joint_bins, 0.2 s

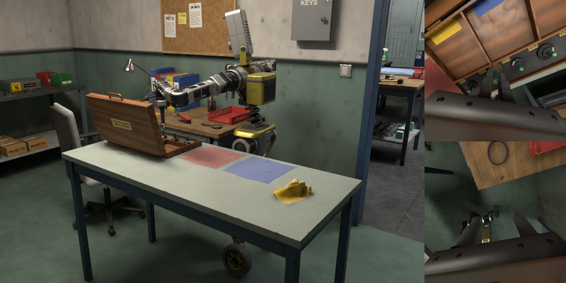R joints 103 74 -103 122 -87 87 -127, 359 -299 172, 1 1 -100, -9 -100 -1, 68. L joints 38 78 -35 115 84 -98 79, 363 379 152, 0 0 -100, 74 -67 0, 13. Torso joints 468. Base. Camera -1119 1875 680, 57 -76 -30, -80 -60 -1

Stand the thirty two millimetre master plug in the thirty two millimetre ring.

128 128 128 127 128 128 128 158 129 127 128 127 127 127 128 15 128 133 127 106
